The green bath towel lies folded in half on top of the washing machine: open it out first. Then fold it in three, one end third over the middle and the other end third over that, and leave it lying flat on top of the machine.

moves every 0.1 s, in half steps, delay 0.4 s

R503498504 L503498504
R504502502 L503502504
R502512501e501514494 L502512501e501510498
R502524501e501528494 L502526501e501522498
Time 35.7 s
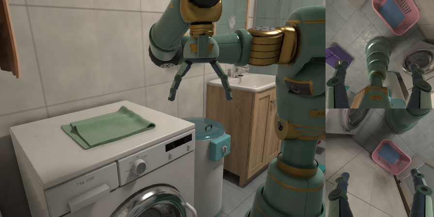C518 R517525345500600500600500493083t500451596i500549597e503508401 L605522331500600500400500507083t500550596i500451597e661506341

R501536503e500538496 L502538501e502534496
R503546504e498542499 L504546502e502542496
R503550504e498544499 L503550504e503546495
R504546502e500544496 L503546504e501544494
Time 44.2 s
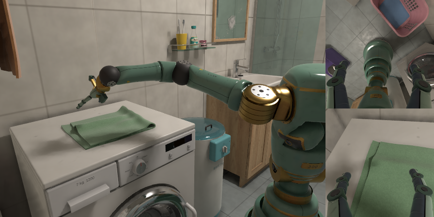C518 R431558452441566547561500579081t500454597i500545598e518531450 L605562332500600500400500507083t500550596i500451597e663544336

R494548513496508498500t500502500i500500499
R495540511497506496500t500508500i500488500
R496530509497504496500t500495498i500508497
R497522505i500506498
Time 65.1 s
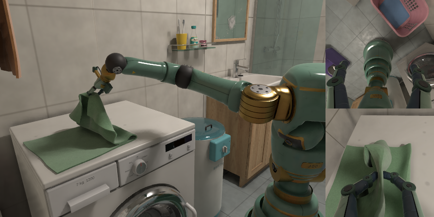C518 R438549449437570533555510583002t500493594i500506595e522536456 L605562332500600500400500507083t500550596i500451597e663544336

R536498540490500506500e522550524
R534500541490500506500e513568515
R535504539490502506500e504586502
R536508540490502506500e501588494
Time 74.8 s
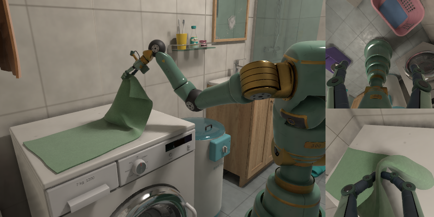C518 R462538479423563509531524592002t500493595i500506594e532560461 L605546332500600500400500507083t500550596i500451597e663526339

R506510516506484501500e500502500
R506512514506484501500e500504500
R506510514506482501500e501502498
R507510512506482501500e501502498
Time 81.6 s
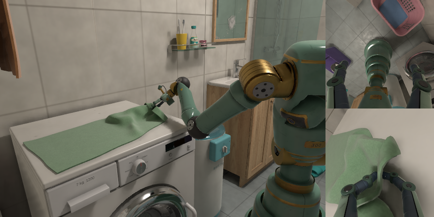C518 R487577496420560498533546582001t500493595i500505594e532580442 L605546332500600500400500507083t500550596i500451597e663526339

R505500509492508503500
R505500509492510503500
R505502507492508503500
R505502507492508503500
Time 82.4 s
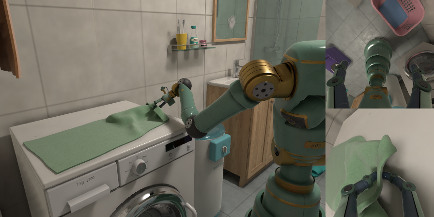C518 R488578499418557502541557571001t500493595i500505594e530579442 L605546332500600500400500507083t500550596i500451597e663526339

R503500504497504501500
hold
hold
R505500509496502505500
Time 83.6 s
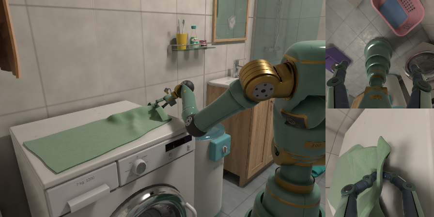C518 R490579504415552504544567560002t500493595i500506594e531578444 L605546332500600500400500507083t500550596i500451597e663526339

R515486514t500493501i500509501
R524482520t500486500i500515500
R527478526t500496500i500505500
R526474528504504500500t500485500i500515500
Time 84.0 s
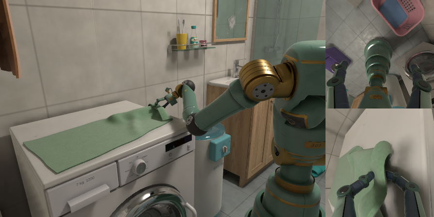C518 R492578505415552504544567560020t500484596i500514596e531578445 L605546332500600500400500507083t500550596i500451597e663526339

R525468527508506497500t500496500i500505500
R517460524512506494500t500490500i500510500e500484518
R508456520514504494500
R496456513517502493500t500495500
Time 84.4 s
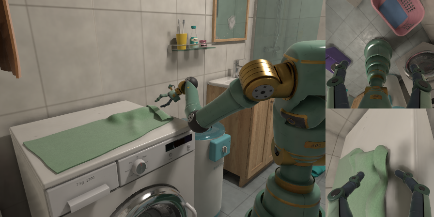C518 R496574509415552504544567560047t500471596i500528597e534576450 L605546332500600500400500507083t500550596i500451597e663526339

R486458511520502492500
R480464508519504493500
R482470505518504495500
R489482504
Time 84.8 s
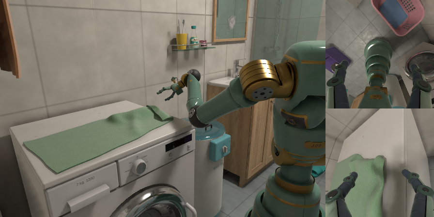C518 R499567513417555512548561563066t500461597i500538597e534573453 L605546332500600500400500507083t500550596i500451597e663526339

hold
hold
hold
hold
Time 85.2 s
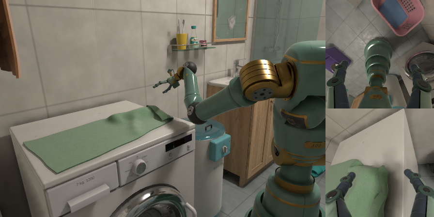C518 R495559515420556522553548570069t500460597i500540597e533570455 L605546332500600500400500507083t500550596i500451597e663526339

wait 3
R501500503
R499498502501502503500
R495494502499504506500
R488490501497504512500
R483486503494504517500
R479482503491506522500e492500494
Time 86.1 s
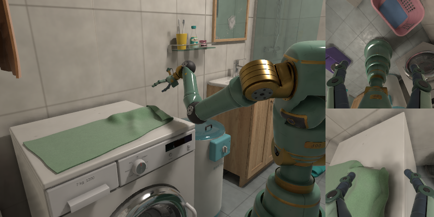C518 R494559515420556522553548570069t500459597i500540597e533570455 L605546332500600500400500507083t500550596i500451597e663526339

R474476503489508528500e493502492
R471470501488510534500e490500489
R469464500485510540500e487498485
R470460503480512546500e483498485
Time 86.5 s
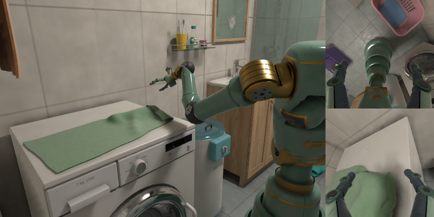C518 R491556515416549523550555567069t500459597i500540597e531570454 L605546332500600500400500507083t500550596i500451597e663526339

R471454504473512551500e481498484
R473448505469512556500e482496482
R477444507466510561500e480494482
R483440507461510568500e477494478
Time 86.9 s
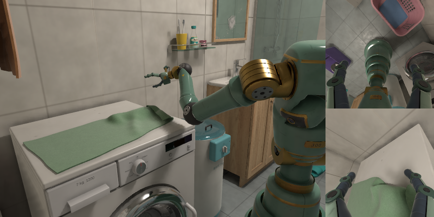C518 R483548515407524527535576555069t500459597i500540597e528570451 L605546332500600500400500507083t500550596i500451597e663526339

R493438510454508573500e476494475
R502440514447506579500e476490475
R512446521440504584500e475490474
R523452526434502590500e475488474
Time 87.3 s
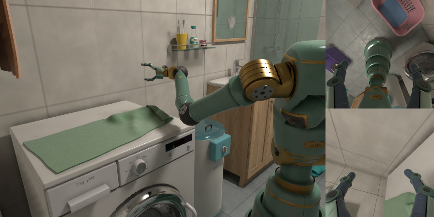C518 R478536516406488533499595530069t500459597i500540597e524569447 L605546332500600500400500507083t500550596i500451597e663526339

R532464531432498596500e475484474
R540478537426496602500e474480472
R544498541422492607500e474480472
R544520541419492612500e474478472
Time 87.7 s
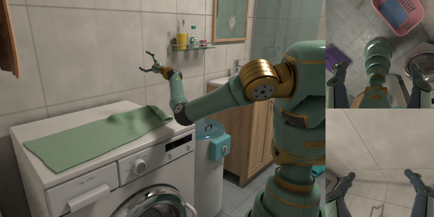C518 R479524520423456546449586495069t500459597i500540597e520567443 L605546332500600500400500507083t500550596i500451597e663526339

R543538540419492618500e473470474
R550524539427502611500e472452484
R554480535448514580500e474434499
R548444521466518548500e475422501
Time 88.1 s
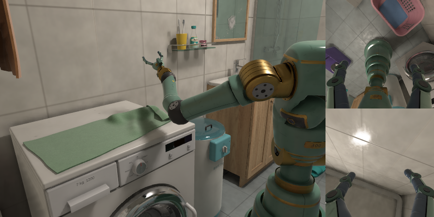C518 R489522529467447578408500461070t500459597i500540597e513562436 L605546332500600500400500507083t500550596i500451597e663526339

R527436504471512533500e477420493
R504444487471506528500e478422481
R480456473468496525500e480428468 Le501498498
R456468457465488521500e483436456
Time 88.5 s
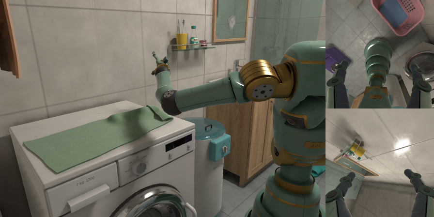C518 R499521536499472596428434480070t500459597i500540597e508549435 L605546332500600500400500507083t500550596i500451597e663526339

R432480438464478514500e485448444
R411494422463472507500e487456434
R396512403462466500500e491460422
R402522391465464499500
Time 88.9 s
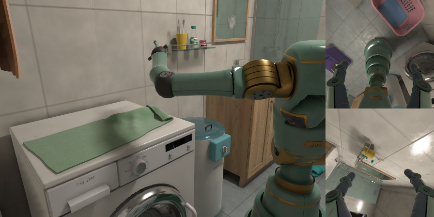C518 R495512530500495600442419496070t500459597i500540597e504534429 L605546332500600500400500507083t500550596i500451597e663525339

R435522391470472508500e500480411
R473522400472482517500
R491530409473486520500
R498542412473488520500
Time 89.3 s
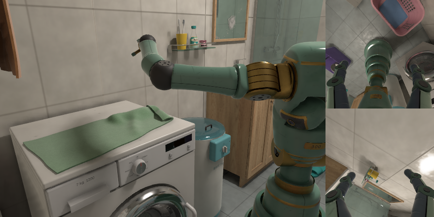C518 R474514509477522595443418505070t500459597i500540597e502524412 L605546332500600500400500507083t500550596i500451597e663526339

R503552419475488515500
R510562427478488509500
R521570439480490506500
R531574453483492503500
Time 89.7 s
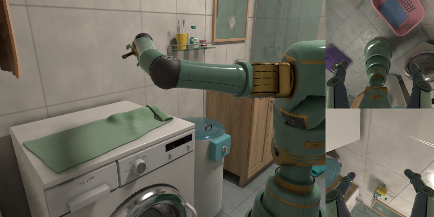C518 R469521488462536585454413516070t500459597i500540597e505521394 L605546332500600500400500507083t500550596i500451597e663526339

R532566471482498509500e497628479
R507544490475506534500e486734533
R479518503464514560500e501760605
R467508518451518579500e521732650
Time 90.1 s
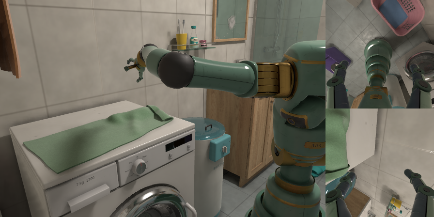C518 R471534475454545577456413525070t500459597i500540597e509519384 L605546332500600500400500507083t500550596i500451597e663526339

R464504525441522589500e525684656
R463496531431524593500e525630652
R466490535426522589500e521580632
R473486529431518575500e516538596
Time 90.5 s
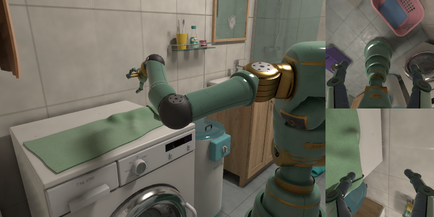C518 R471542470447546571473411537070t500459597i500540597e509544384 L605546332500600500400500507083t500550596i500451597e663526339

R480484519441512558500e512516568
R484480515444510551500e512508559
R488478516444510548500e510504558
R490476517442510543500e510500558
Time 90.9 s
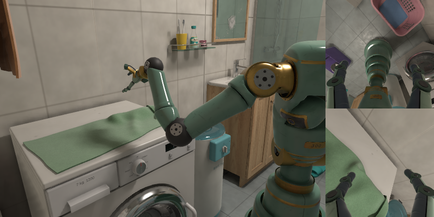C518 R462542475430539559531442575070t500459597i500540597e513570412 L605546332500600500400500507083t500550596i500451597e663526339

R490478515444506538500e512496559
R486496506455494525500e522504560
R481532498475476501500e537516562
R486562498492464485500e549522564
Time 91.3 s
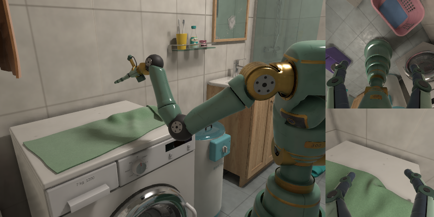C518 R459537478420536549549492587070t500459597i500540597e515571425 L605546332500600500400500507083t500550596i500451597e663526339

R496570505495462482500e553520561
R503564508486468487500e549514555
R512558517476482491500e550508553
R530548539483504490500e558504555
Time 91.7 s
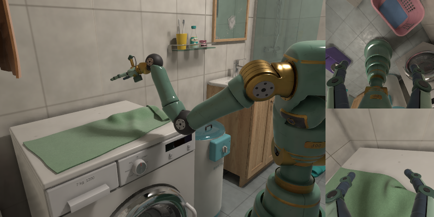C518 R455541478414540532540513591070t500459597i500540597e519572435 L605546332500600500400500507083t500550596i500451597e663526339

R547534558500518487500e563502553
R556522564513524486500e563500548
R556512563517524488500e560496542
R555506560518524491500e557492538
